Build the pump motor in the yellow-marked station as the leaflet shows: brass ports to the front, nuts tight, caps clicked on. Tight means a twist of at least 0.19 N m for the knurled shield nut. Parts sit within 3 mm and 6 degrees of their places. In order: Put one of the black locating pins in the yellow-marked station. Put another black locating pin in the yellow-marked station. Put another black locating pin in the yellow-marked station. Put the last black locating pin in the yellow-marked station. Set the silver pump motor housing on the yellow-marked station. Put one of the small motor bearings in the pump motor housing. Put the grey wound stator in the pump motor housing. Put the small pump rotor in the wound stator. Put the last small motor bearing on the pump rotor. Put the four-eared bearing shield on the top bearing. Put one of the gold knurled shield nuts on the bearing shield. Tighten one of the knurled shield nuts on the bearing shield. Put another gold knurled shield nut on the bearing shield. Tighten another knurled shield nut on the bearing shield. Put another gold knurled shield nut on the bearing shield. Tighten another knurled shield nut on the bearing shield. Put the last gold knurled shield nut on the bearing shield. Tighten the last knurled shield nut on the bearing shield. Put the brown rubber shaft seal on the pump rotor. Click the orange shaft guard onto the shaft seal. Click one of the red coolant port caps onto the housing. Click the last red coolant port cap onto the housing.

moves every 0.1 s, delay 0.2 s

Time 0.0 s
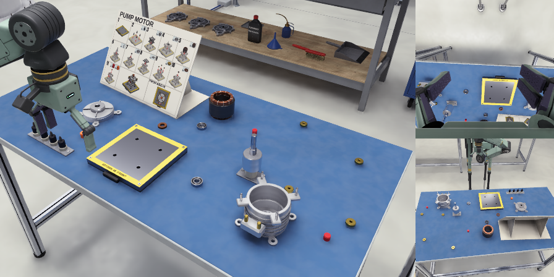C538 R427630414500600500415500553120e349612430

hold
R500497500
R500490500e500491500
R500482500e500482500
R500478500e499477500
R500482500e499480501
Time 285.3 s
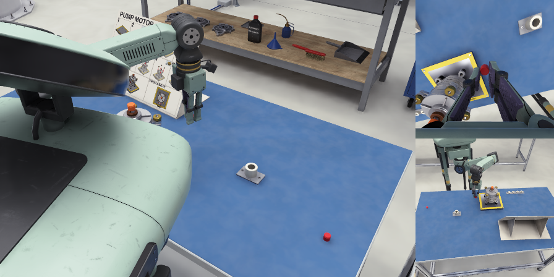C538 R484658479501600501560501420016e407617442

R443492488499497500500
R441494490500497500500e465504460
R442496494499497501500e470504462
R443498497499497501500
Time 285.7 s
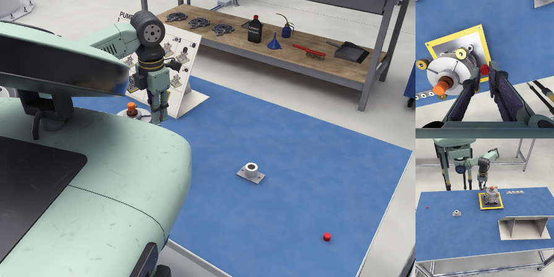C538 R461654473501600501563500423016e390619428

R444502499
R448505501500498500500e481509470
R461509502e487505476
R476511502500498501500
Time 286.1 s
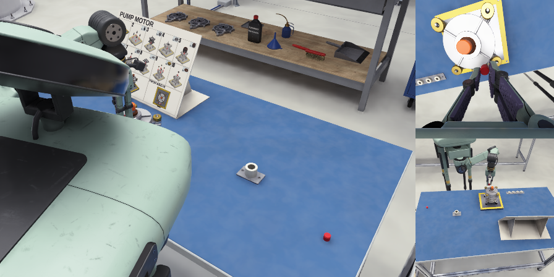C538 R438654472501600500566500425016e378623413

R490508501
hold
hold
hold
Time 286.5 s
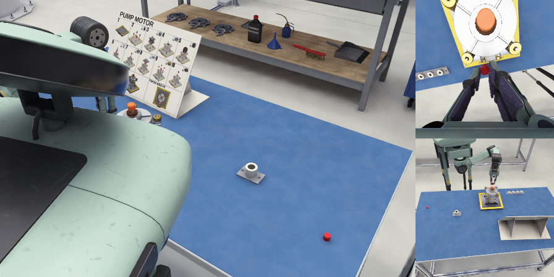C538 R429657472500600500568500426016e374625406

hold
R500505501
R500510501
R500517501
R500521501
R501520500
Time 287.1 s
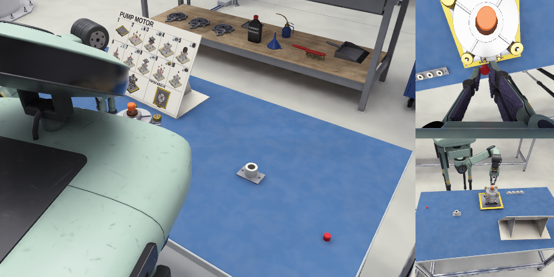C538 R429659472500600500568500426016e374626406

R500515500
R500508500
hold
R500500500
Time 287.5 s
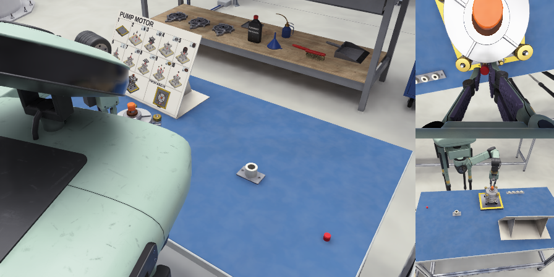C538 R429667472500600500568500426016e373630406

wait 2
R500502500
R500504500
R500506500
R500506500
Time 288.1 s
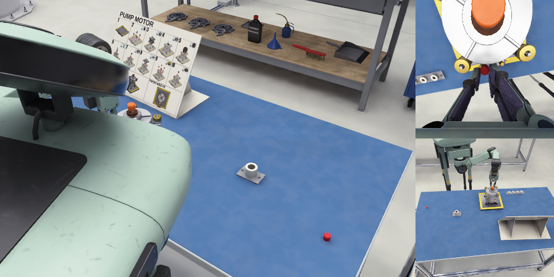C538 R429668472500600500568500426016e372630406

R500505500
R500505500
R500506500
R500506500
